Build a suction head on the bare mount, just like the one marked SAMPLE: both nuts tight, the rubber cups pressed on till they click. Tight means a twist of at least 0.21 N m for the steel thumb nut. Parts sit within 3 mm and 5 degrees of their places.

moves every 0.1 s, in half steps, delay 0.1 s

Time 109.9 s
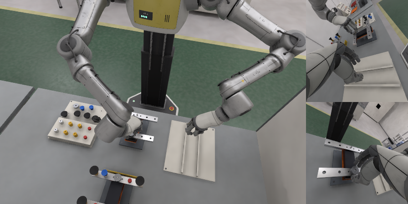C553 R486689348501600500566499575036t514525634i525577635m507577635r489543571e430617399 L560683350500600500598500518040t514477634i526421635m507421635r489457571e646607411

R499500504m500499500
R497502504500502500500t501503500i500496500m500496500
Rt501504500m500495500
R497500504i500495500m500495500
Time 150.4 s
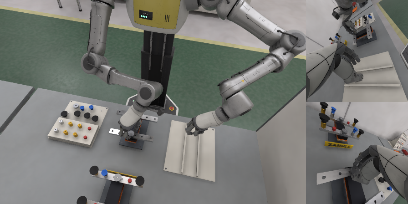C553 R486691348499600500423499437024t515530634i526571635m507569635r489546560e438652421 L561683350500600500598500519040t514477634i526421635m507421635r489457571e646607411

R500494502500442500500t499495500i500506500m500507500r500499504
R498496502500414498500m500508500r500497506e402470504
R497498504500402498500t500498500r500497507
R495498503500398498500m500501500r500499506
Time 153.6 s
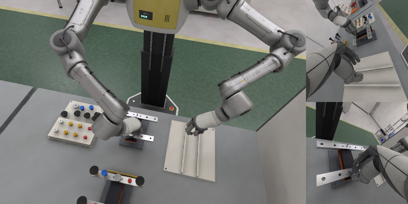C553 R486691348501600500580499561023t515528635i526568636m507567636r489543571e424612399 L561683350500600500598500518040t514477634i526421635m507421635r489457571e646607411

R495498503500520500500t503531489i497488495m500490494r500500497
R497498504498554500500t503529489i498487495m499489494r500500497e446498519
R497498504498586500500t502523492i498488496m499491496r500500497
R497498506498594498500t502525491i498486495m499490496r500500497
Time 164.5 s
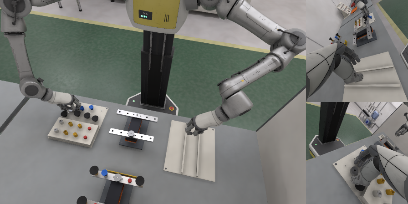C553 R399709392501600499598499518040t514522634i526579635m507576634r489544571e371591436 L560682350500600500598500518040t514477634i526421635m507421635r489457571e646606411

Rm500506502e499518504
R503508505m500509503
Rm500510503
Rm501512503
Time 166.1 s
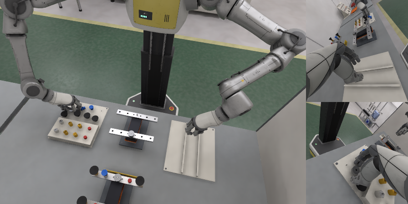C553 R399711392501600499598499518041t514522634i526579635m507579636r489544571e371593437 L560683350500600500598500519040t514477634i526421635m507421635r489457571e646606411

Rt501504500i500496500m500494499
Rt501504500m500495500
Rt501504500i500496500m500496500
Ri500496500m500496500
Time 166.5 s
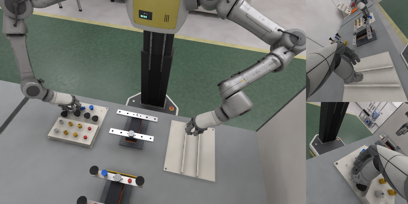C553 R399711392501600499598499518033t514526634i526575635m507573635r489544571e371593437 L560683350500600500598500519040t514477634i526421635m507421635r489457571e646606411

Rt500503500i500496500m500495500
Rt501503500i500496500m500496500
Rt501504500i500496500m500499500
Rt500499500i500496500m500501500
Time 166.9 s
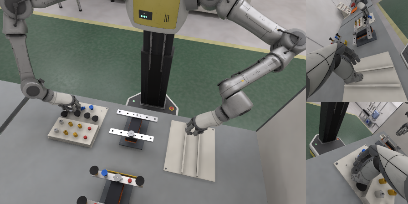C553 R399711392501600499598499518025t515528634i526570635m507570635r489544571e371593437 L560683350500600500598500519040t514477634i526421635m507421635r489457571e646606411

Ri500496500
Rt500501500i500501500m500499500
Rt501509498i499498499m500496498r500500499
Rt501514497i499496499m500494498r500500497
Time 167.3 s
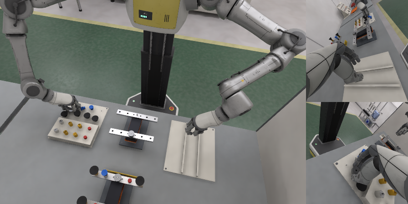C553 R399711392501600499598499518025t515528634i526568635m507570635r489544571e371593437 L560683350500600500598500519040t514477634i526421635m507421635r489457571e646606411

R502496502t501510498i499496499m500495498e500508502
R506478501t501511498i499495499m500494498r500500497e495498507
R516454499500498500500t501512497i499494498m499493497r500500497e493480507
R540444492500492500500t501514496i499493498m499492497r500500497e502470490
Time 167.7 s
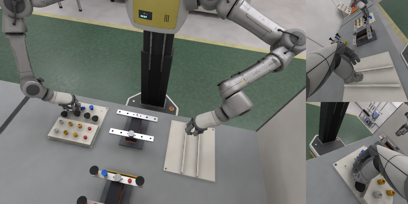C553 R400708392501600500598500518022t515530634i525568635m507570635r489544568e370593438 L560683350500600500598500518040t514477634i526421635m507421635r489457571e646606411

R572454484500484500500t501515496r500500497e518474466
R592466481500480500500t501516496i499493498m500492497r500501497e531480446
R600470482502480500500t501516495m500491497r500501497
R600470482500480498500t501517495i499492498r500501497
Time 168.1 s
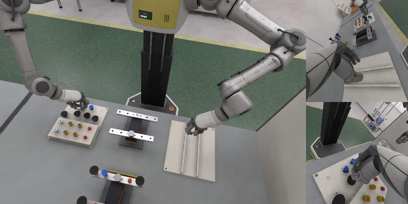C553 R416699389500600499595500530021t515531634i525568635m506569635r489544564e372586433 L560683350500600500598500519040t514477634i526421635m507421635r489457571e646606411

R600470484500478498500t501519494i499491497m500490496r500501498
R598470486500478500500t501519494r500501498
R596472484500480500500t500519494r500502499
R596474482500480498500t500519494
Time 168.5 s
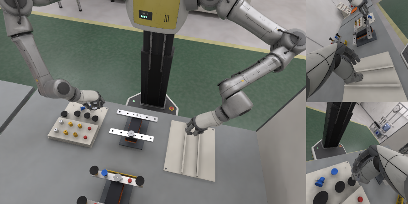C553 R438693385500600500589500545021t515531634i526567635m507569635r489546561e382583421 L560683350500600500598500518040t514477634i526421635m507421635r489457571e646606411

R598474484500480498500t500519494
R600472486500480500500t500519494
R600472486500480500500t500519494e576490444
R600474486500480498500t500519494e580492446
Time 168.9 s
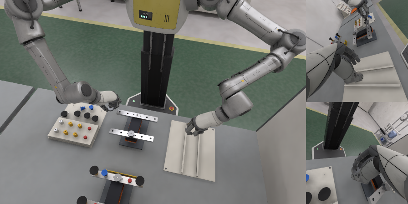C553 R463687380500600500580500560021t515531634i526567635m507569635r489547560e399580406 L560683350500600500598500518040t514477634i526421635m507421635r489457571e646606411

R600472486500480498500t500519494e579494452
R596472486498480500500t500519494
R590474485498480500500t500519494
R573486488500484498500t500519494
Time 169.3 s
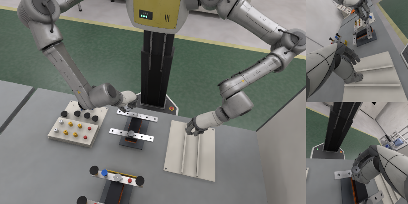C553 R482682377500600500571500570021t515531634i526567635m507569635r489547560e412578398 L561683350500600500598500518040t514477634i526421635m507421635r489457571e646605411

R546508493500490498500t500519494
R521522497t500519494
R506520501498498500500t500519494
R497512504t500519494
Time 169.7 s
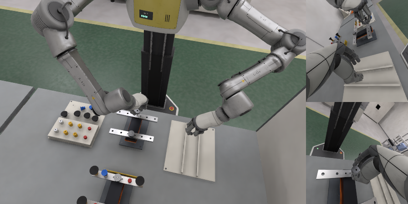C553 R491684375501600501566499575021t515531634i526567635m507569635r489547560e423581394 L561683350500600500598500519040t514477634i526421635m507421635r489457571e646606411

R497506504t500519494
Rt500519494
Rt500519494
Rt500519494
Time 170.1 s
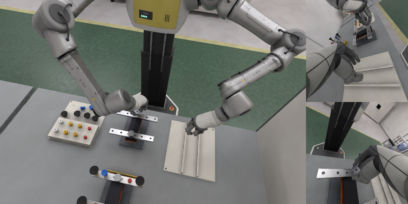C553 R491686375501600500566499575021t515531634i526567635m507569635r489547560e424583394 L561683350500600500598500518040t514477634i526421635m507421635r489457571e646606411

Rt499519494
R497498504t499519494
Rt499519494
Rt499519494
R497498504t499519494
Rt499519494
R497498504t499519494
R497498504t499519494
Rt499519494
Rt499519494
R498502502502500500500t499519494
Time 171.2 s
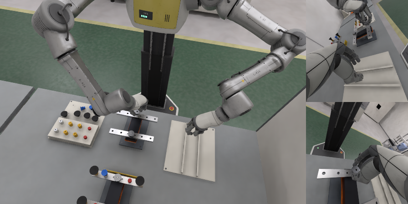C553 R491686375501600500566499575021t515531634i526567635m507569635r489547560e423583394 L561683350500600500598500518040t514477634i526421635m507421635r489457571e646606411

R498506502502500498500t499519494
R497506504t499519494
R497506504t499519494
R497506504t499519494
